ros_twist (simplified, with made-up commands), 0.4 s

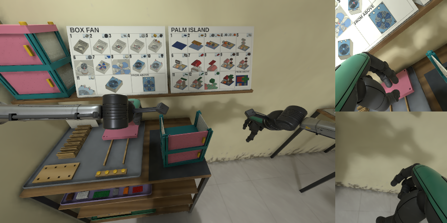R 439 -435 991, 3 6 -100, 92 -39 0, 44, tips 15 6 125, 15 87 125, 6 43 75, -10 40 66, -21 39 60. L 456 71 1110, 26 2 -97, -96 -4 -26, 10, tips 15 -35 123, 23 -59 125, 6 -60 125, -10 -40 65, -21 -39 59. Base. Head -6 36. Camera 102 -9 1421, 78 -9 -61, -11 -99 0

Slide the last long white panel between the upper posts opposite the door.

right_twist: {linear: {x: 0.000, y: 0.000, z: 0.000}, angular: {x: 0.00, y: 0.00, z: 0.00}}
right_gripper: {position: 0.044}
right_thumb: {thumb_x: 0.000, thumb_y: 0.000, thumb_z: 0.000}
right_index: {index_x: 0.000, index_y: 0.000, index_z: 0.000}
right_middle: {middle_x: 0.000, middle_y: 0.000, middle_z: 0.000}
right_ring: {ring_x: 0.000, ring_y: 0.000, ring_z: 0.000}
right_little: {little_x: 0.000, little_y: 0.000, little_z: 0.000}
left_twist: {linear: {x: 0.036, y: 0.209, z: -0.064}, angular: {x: 0.01, y: -0.13, z: 0.03}}
left_gripper: {position: 0.014}
left_thumb: {thumb_x: 0.000, thumb_y: -0.005, thumb_z: 0.002}
left_index: {index_x: -0.001, index_y: -0.003, index_z: -0.001}
left_middle: {middle_x: 0.000, middle_y: 0.000, middle_z: 0.000}
left_ring: {ring_x: 0.000, ring_y: 0.002, ring_z: 0.002}
left_little: {little_x: 0.000, little_y: 0.000, little_z: 0.000}
cmd_vel: {linear: {x: 0.000, y: 0.000}, angular: {z: 0.000}}
head: {pan: 0.00, tilt: 0.00}
